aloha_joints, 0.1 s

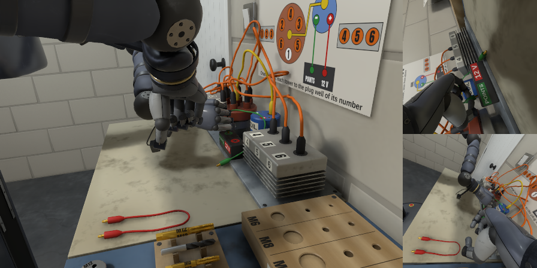R joints 51 82 -64 111 116 -61 -51, 391 -308 146, -16 6 -98, 34 94 0, 12, tips 17 28 106, 17 66 108, 6 44 74, -10 40 66, -21 39 60. L joints 66 4 -115 87 -18 -74 41, 579 -73 72, 87 36 -35, -41 90 -10, 1, tips 20 -34 106, 19 -55 108, 6 -46 63, -10 -43 56, -22 -42 51. Torso joints 786. Base. Camera 372 -721 321, 18 91 -37, 97 -21 -6
[1.153, 0.076, -2.002, 1.510, -0.322, -1.288, 0.711, 0.01, 0.020, -0.034, 0.106, 0.019, -0.055, 0.108, 0.006, -0.046, 0.063, -0.010, -0.043, 0.056, -0.022, -0.042, 0.051, 0.891, 1.434, -1.124, 1.931, 2.031, -1.057, -0.896, 0.13, 0.017, 0.028, 0.106, 0.017, 0.066, 0.108, 0.006, 0.044, 0.074, -0.010, 0.040, 0.066, -0.021, 0.039, 0.060, 0.786, 0.000, 0.000, 0.000]

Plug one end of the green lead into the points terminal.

[1.161, 0.067, -2.017, 1.501, -0.310, -1.286, 0.727, 0.00, 0.023, -0.053, 0.095, 0.022, -0.039, 0.097, 0.006, -0.046, 0.063, -0.010, -0.043, 0.056, -0.022, -0.042, 0.051, 0.892, 1.432, -1.124, 1.927, 2.032, -1.059, -0.898, 0.13, 0.017, 0.027, 0.106, 0.017, 0.067, 0.108, 0.007, 0.044, 0.074, -0.010, 0.041, 0.066, -0.021, 0.039, 0.060, 0.786, 0.000, 0.000, 0.000]
